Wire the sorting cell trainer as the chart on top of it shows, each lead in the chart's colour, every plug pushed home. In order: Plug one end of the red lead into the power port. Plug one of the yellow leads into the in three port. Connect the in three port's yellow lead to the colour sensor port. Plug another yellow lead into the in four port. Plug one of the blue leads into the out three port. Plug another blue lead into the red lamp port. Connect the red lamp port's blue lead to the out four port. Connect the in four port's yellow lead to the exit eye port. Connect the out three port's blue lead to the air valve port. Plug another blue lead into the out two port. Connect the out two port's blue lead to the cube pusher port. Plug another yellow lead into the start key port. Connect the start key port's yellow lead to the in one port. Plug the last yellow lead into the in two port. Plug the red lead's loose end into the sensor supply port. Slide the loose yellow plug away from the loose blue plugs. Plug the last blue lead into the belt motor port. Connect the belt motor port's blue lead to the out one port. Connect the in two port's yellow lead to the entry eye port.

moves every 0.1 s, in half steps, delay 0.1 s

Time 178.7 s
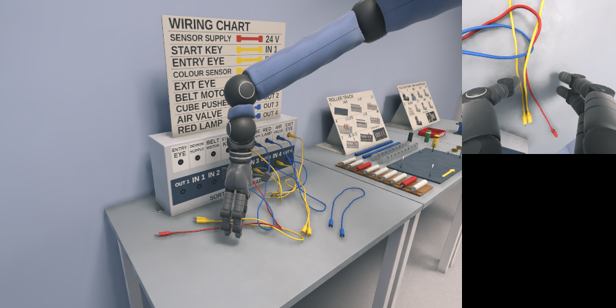C521 R507616412496599486472486405072t500452677i515547678m485546678e600482458

R498502476
R501504484
R496504498
R493504513
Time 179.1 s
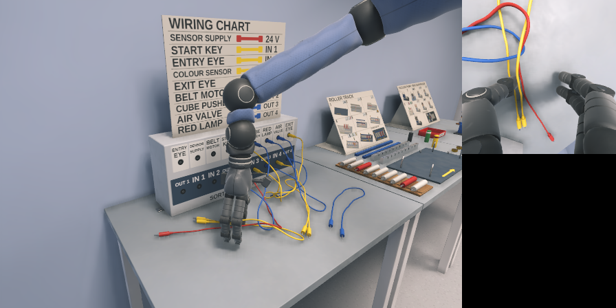C521 R506617408496599486472486405072t500452677i515547678m485546678e599483457

R488502523e492496499
R485502530
R481500530t500497500
R478500528
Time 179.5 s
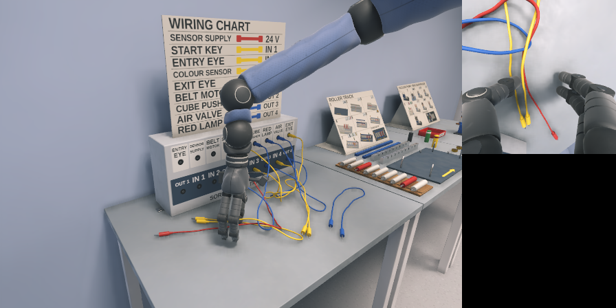C521 R503617413496599487471486405069t500455676i515547678m485546678e597482457

R470500521
R461500514t500496501
R457500508
R454500506
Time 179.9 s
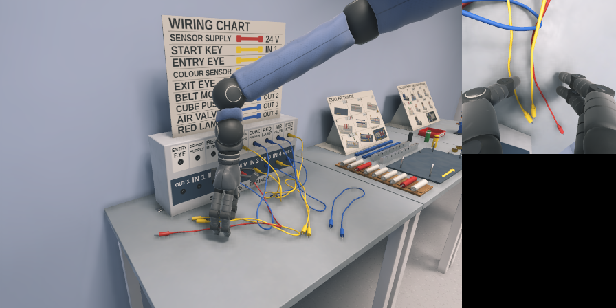C521 R497617418496599487471486405072t500452676i515547678m485546678e592482456

R455500508
R455500508
R457500508e465500487
R461500510
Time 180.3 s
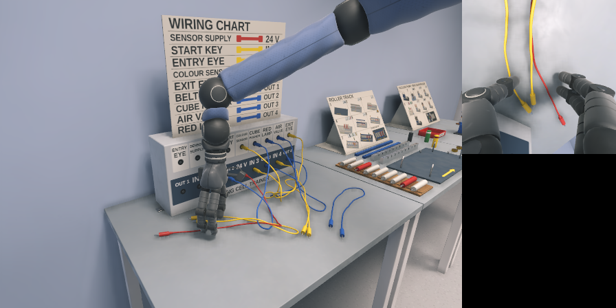C521 R487617420496599487471486405073t500451677i515547678m485546678e584482453

R469500511
R481496514
R491484509t500500501
R498472502t500504496i500496494m500496494
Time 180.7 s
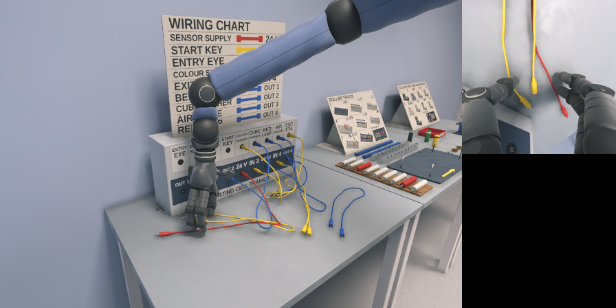C521 R482617422496599487471486405074t500450677i515547678m485546678e581482452

R504472502502500500500t500510489i500488482m500488482
R509478507504500500500t500512483i500489483m500488483
R509486513506502499500t500511485i500490488m500490488
R512492517508502497500t500508491i500491496m500492496
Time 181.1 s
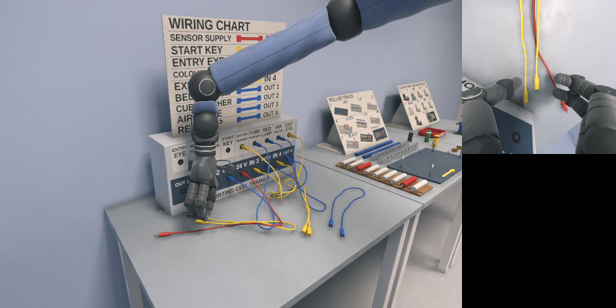C521 R483612424496599488471488405050t500462664i515534662m485534662e583479453

R512496517508502497500i500497499m500496499
R514496519506502497500t500503499i500495500m500495500
R514496519506502497500t500504500
R514498519508502497500t500498504i500495499m500496499
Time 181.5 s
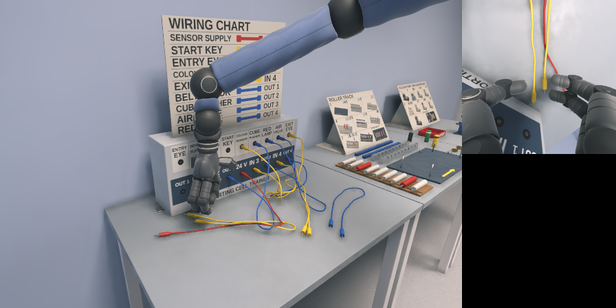C521 R485612428497600493470492405037t500468658i515528660m485528660e584478454

R514500519508502497500t500502500i500499500m500500501
R514500519508502497500t500507497i500496498m500496498
R511500515508500497500t500513494i500493497m500493497e494494499
R507498507t500501500i500501500m500501500
